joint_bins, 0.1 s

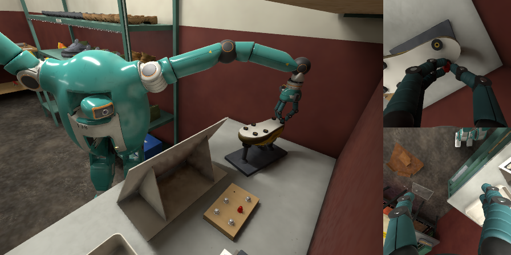R joints -5 147 35 84 -36 101 114, 364 -306 468, 0 0 -100, 0 100 0, 126, tips 0 -75 146, 12 74 147, -12 74 147. L joints 62 118 -106 43 -37 79 23, 97 829 200, 0 0 -100, -6 100 0, 5, tips 0 14 145, 12 -8 145, -12 -10 146. Torso joints 478. Base. Camera 850 334 600, -86 8 -51, 7 100 4

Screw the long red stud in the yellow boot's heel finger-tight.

128 128 128 128 128 128 128 255 128 128 128 128 128 128 128 128 128 131 128 127 128 126 128 89 0 128 128 128 128 128 128 128 128 128 128 128 128 128
